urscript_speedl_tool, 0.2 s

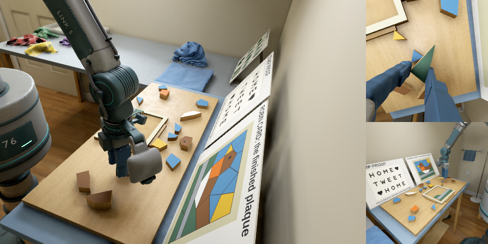R -117 476 429, 1 100 0, 60 -1 -80, 36. Camera 554, 5 58 81, 100 -9 0

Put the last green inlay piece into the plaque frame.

speedl(in_tool([0.060, -0.127, -0.001, 0.02, -0.01, -0.75]), a=5)
rq_move(163)
